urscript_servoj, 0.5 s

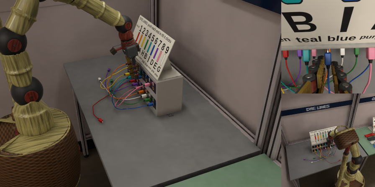R joints -11 -3 30 100 -3 43 14, 553 97 1014, 17 0 -98, 0 -100 0, 13. Torso joints 169. Base. Camera 83 -1185 1737, 31 80 -52, 93 -38 -3
servoj([-0.1991, -0.0545, 0.5212, 1.7506, -0.0503, 0.7506, 0.2364])
rq_move(230)
set_torso([0.169])
set_base([0.000, 0.000, 0.0000])

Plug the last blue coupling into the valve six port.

servoj([-0.1892, 0.0007, 0.5113, 1.6922, -0.0467, 0.7602, 0.2235])
rq_move(255)
set_base([0.000, 0.000, 0.0001])
